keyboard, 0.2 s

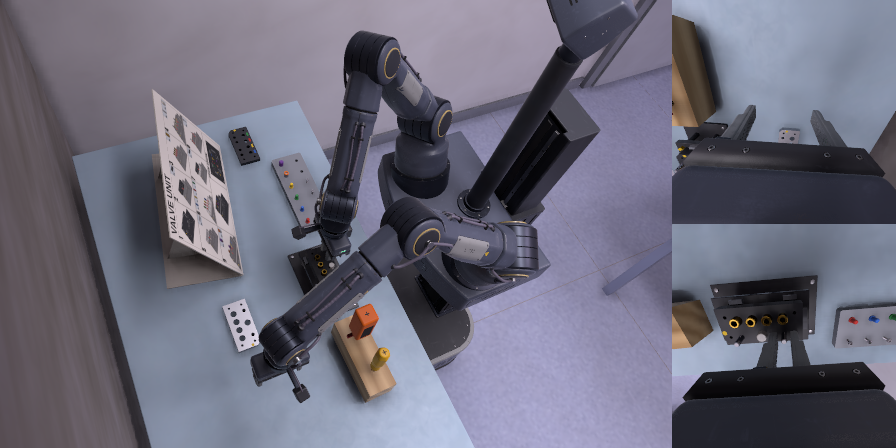R 134 1244 628, 0 100 1, -41 0 91, 18. L 26 1217 315, 0 100 0, -91 0 -41, 80. Base. Camera 1349, 11 86 49, 99 -12 0

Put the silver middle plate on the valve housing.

R> r14 w1 L> a3 w5
